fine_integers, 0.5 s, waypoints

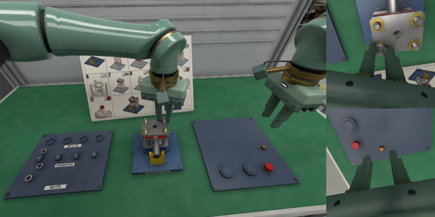R 469 -295 141, 0 0 -100, 100 8 0, 30. L 500 -4 115, -2 0 -100, 27 96 -1, 16. Base. Camera 184 -1 431, 75 0 -67, 0 -100 0
46897,-29534,14142,-21286,-23083,11,2984,49950,-395,11489,-4261,-30980,105,1649,0,0,0

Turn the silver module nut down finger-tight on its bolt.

46872,-29504,14171,-21264,-23096,-3,2984,49916,-390,11537,-4266,-30974,112,2649,-8,0,0
